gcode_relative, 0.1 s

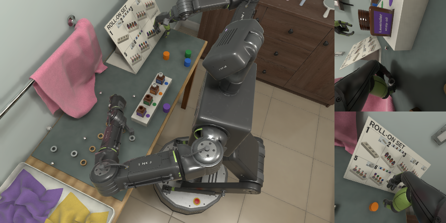R 351 -426 983, 0 1 -100, 91 -42 -1, 33, tips 15 23 124, 23 71 125, 6 71 125, -10 41 66, -21 39 60. L 499 -40 807, 68 -19 -71, 27 96 0, 6, tips 15 -31 124, 16 -62 125, 7 -44 66, -10 -41 58, -21 -40 53. Base. Camera 141 491 1836, 7 -49 -87, -97 -25 6

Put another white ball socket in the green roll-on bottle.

T2 G91 G1 X0.0 Y0.0 Z0.0 A0.0 B0.0 C0.0 S0.0
